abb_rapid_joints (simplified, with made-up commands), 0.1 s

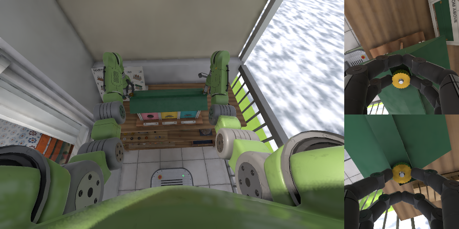R joints 9 42 10 60 123 144 136, 641 -282 266, 0 0 -100, 93 -36 0, 22, tips 18 -18 146, 18 20 146, -18 5 141, -18 -5 141. L joints 8 37 33 32 134 128 -75, 655 275 266, -1 0 -100, 93 -36 0, 0, tips 19 7 143, 18 -6 142, -18 -20 146, -18 19 146. Torso joints 842. Base. Camera 104 -3 892, 50 -3 -87, -5 -100 0
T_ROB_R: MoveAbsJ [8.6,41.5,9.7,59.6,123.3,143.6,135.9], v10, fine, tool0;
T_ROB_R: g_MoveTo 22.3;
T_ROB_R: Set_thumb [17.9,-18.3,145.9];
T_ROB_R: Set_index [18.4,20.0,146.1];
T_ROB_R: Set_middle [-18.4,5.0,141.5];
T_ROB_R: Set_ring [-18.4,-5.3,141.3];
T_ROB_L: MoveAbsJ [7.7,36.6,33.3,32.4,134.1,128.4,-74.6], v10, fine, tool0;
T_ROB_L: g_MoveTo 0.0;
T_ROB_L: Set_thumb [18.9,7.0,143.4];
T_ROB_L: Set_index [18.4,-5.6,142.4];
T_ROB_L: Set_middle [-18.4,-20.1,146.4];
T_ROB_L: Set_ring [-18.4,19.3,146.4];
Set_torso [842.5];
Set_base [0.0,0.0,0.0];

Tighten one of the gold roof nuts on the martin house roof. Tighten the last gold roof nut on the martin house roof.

T_ROB_R: MoveAbsJ [8.6,41.4,9.8,59.7,123.1,143.8,136.0], v10, fine, tool0;
T_ROB_R: g_MoveTo 7.6;
T_ROB_R: Set_thumb [18.5,5.7,134.9];
T_ROB_R: Set_index [12.4,-16.0,127.1];
T_ROB_R: Set_middle [-18.4,-13.4,131.5];
T_ROB_R: Set_ring [-18.4,13.7,130.3];
T_ROB_L: MoveAbsJ [7.8,36.6,33.5,32.2,134.0,128.5,-75.3], v10, fine, tool0;
T_ROB_L: g_MoveTo 22.0;
T_ROB_L: Set_thumb [18.9,23.0,146.4];
T_ROB_L: Set_index [18.4,-22.6,146.4];
T_ROB_L: Set_middle [-18.4,-22.1,146.4];
T_ROB_L: Set_ring [-18.4,22.3,146.4];
Set_base [-0.1,0.2,0.0];
